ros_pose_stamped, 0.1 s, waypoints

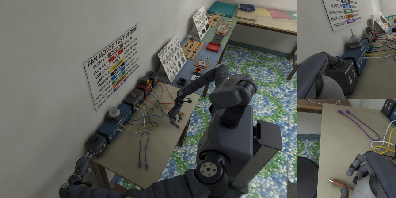R 305 -306 25, -36 23 -90, 56 83 0, 13, tips 17 27 106, 18 67 108, 6 43 74, -10 40 66, -22 39 59. L 639 240 152, -16 -58 -80, -44 76 -47, 96, tips 15 12 123, 21 -106 124, 4 -106 125, -13 -107 122, -28 -104 102. Camera 188 613 1166, 25 -67 -70, -93 -36 1
right_pose: {position: {x: 0.3049, y: -0.3062, z: 0.0245}, orientation: {x: -0.284, y: -0.933, z: -0.062, w: 0.211}}
right_gripper: {position: 0.0127}
right_thumb: {thumb_x: 0.0173, thumb_y: 0.0273, thumb_z: 0.1062}
right_index: {index_x: 0.0177, index_y: 0.0665, index_z: 0.1080}
right_middle: {middle_x: 0.0060, middle_y: 0.0433, middle_z: 0.0738}
right_ring: {ring_x: -0.0097, ring_y: 0.0398, ring_z: 0.0662}
right_little: {little_x: -0.0217, little_y: 0.0395, little_z: 0.0590}
left_pose: {position: {x: 0.6389, y: 0.2395, z: 0.1521}, orientation: {x: 0.195, y: -0.928, z: 0.282, w: 0.144}}
left_gripper: {position: 0.0960}
left_thumb: {thumb_x: 0.0150, thumb_y: 0.0120, thumb_z: 0.1231}
left_index: {index_x: 0.0211, index_y: -0.1057, index_z: 0.1242}
left_middle: {middle_x: 0.0040, middle_y: -0.1062, middle_z: 0.1253}
left_ring: {ring_x: -0.0125, ring_y: -0.1069, ring_z: 0.1215}
left_little: {little_x: -0.0281, little_y: -0.1044, little_z: 0.1022}

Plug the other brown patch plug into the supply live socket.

right_pose: {position: {x: 0.2987, y: -0.3023, z: 0.0105}, orientation: {x: -0.284, y: -0.933, z: -0.062, w: 0.211}}
right_gripper: {position: 0.0128}
right_thumb: {thumb_x: 0.0172, thumb_y: 0.0271, thumb_z: 0.1062}
right_middle: {middle_x: 0.0057, middle_y: 0.0436, middle_z: 0.0732}
right_little: {little_x: -0.0211, little_y: 0.0393, little_z: 0.0574}
left_pose: {position: {x: 0.6392, y: 0.2394, z: 0.1520}, orientation: {x: 0.198, y: -0.927, z: 0.284, w: 0.143}}
